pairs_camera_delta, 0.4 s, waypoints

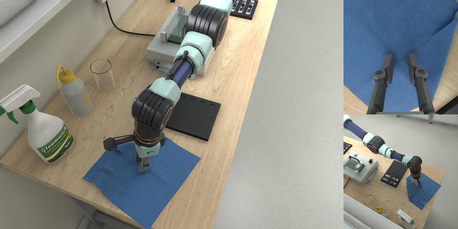R -87 137 741, -20 63 75, -35 -76 55, 24. Base. Camera 703, -1 -59 -81

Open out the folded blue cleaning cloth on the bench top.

position x=-1 y=+1 z=+6 rotation rx=+0.0 ry=-0.1 rz=-0.1 grip=-6 | base forward=+0 left=+0 turn_left=+0.0
